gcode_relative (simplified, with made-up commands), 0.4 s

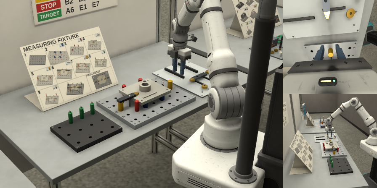R 463 -382 102, 0 2 -100, -97 26 1, 38. Camera -390 1185 949, 49 -72 -48, -83 -56 0

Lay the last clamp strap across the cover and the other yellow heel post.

G91 G1 X-23.6 Y-88.5 Z-25.8 A-0.1 B-0.2 C0.0 S37.8
